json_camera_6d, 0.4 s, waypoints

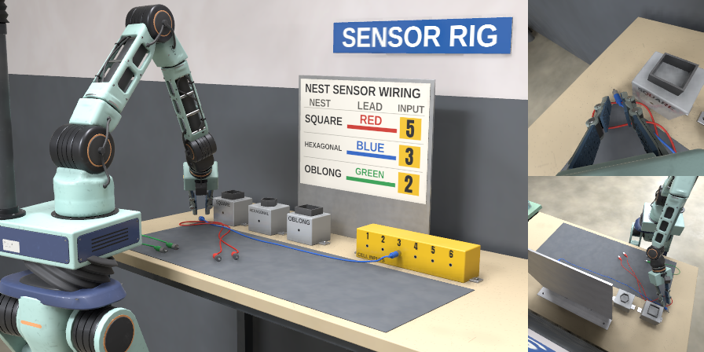R -186 93 2155, -6 61 79, 100 -2 10, 24. Base. Camera 517, 0 -98 -17
{"arm": {"position": [-0.186, 0.093, 2.155], "rotation": [-0.079, -0.790, 0.608, 0.995, -0.025, 0.097], "gripper": 0.024}, "base": [0.000, 0.000, 0.000]}

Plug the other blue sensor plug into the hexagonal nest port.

{"arm": {"position": [-0.188, 0.110, 2.174], "rotation": [-0.058, -0.739, 0.671, 0.998, -0.021, 0.063], "gripper": 0.024}, "base": [-0.001, 0.000, 0.000]}
